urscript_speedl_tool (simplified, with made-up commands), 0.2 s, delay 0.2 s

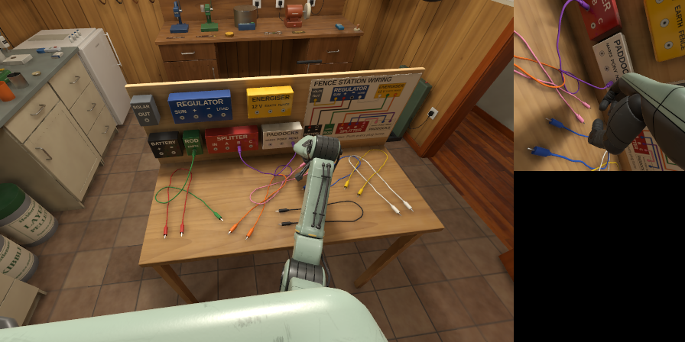R 205 631 606, 42 88 21, -45 0 89, 11, tips 23 35 128, 23 77 131, 8 52 89, -13 48 80. Base. Head 83 48. Camera 742, 0 74 67, 100 0 0

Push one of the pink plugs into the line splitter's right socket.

speedl(in_tool([0.000, 0.000, 0.000, 0.00, 0.00, 0.00]), a=5)
rq_move(231)
set_thumb([0.000, 0.000, 0.000])
set_index([0.000, 0.000, 0.000])
set_middle([0.000, 0.000, 0.000])
set_ring([0.000, 0.000, 0.000])
set_base([0.025, 0.000, 0.00])
set_head([0.00, 0.00])
